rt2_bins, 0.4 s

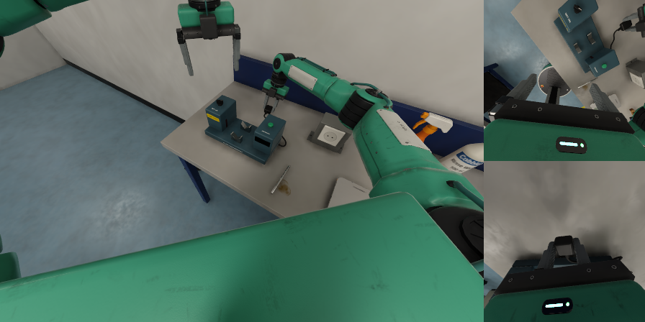R 765 -296 76, -6 19 -98, -68 -73 -9, 37. L 577 -37 391, 0 0 -100, 0 -100 0, 110. Camera 128 -16 608, 54 -12 -83, -21 -98 0

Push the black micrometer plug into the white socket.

0 83 107 145 88 92 130 191 128 128 128 128 128 128 0
